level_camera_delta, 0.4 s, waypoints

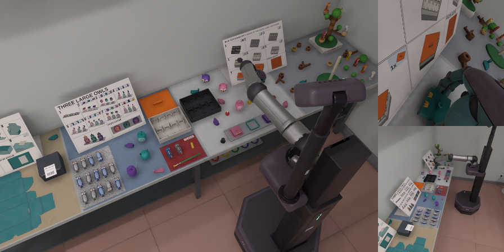R 364 1511 1415, 0 100 -1, 87 0 50, 50, tips 15 13 125, 24 77 125, 6 78 126, -10 40 66, -22 39 59. Base. Camera 1526, -4 81 58, 100 5 0

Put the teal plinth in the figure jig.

R500500500500500500482t501521497i499490498m500491497r500500497l501500497 B500500500
